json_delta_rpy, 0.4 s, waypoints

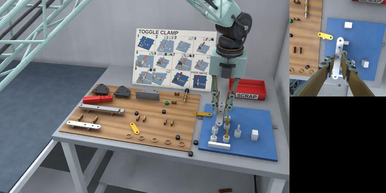R 259 -895 110, 0 2 -100, -56 -83 -2, 24. Base. Camera -472 -406 744, 81 -20 -55, -28 -96 -6

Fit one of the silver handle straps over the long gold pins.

{"arm": {"position": {"x": -12.6, "y": -27.7, "z": -9.1}, "rotation": {"roll": -0.7, "pitch": 0.0, "yaw": 1.5}, "grip": 0.00}}
